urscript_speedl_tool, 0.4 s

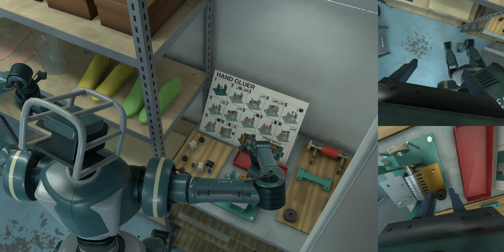R 236 1330 772, 1 100 -1, 55 0 84, 39. L -515 989 810, 0 100 0, 88 0 -47, 110. Base. Camera 1421, -2 79 62, 100 2 0

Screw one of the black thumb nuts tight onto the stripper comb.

speedl(in_tool([0.000, 0.000, 0.000, -0.01, -0.01, -1.16]), a=5) # right
rq_move(164) # right
speedl(in_tool([0.000, 0.000, 0.000, 0.00, 0.00, 0.00]), a=5) # left
rq_move(0) # left
set_base([0.000, 0.000, 0.000])
